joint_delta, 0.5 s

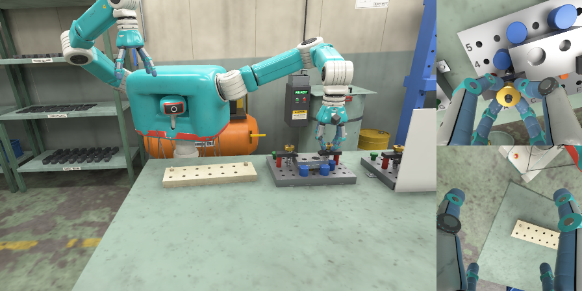R joints 121 20 -53 73 113 -115 -1, 353 40 320, 0 0 -100, 0 100 0, 126, tips 0 -73 123, 72 0 123, 0 72 123, -72 0 123. L joints 79 129 -89 104 -70 79 -52, 249 640 92, 0 0 -100, 76 -65 0, 22, tips 0 17 122, 18 0 123, 0 -19 122, -18 0 122. Torso joints 358. Base. Camera 1062 601 395, -87 -35 -36, -36 93 -4

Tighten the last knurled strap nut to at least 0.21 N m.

R501500500500500500500500 L526503484501492508027485t500473480i463500470m500536471r536500471 B500500500
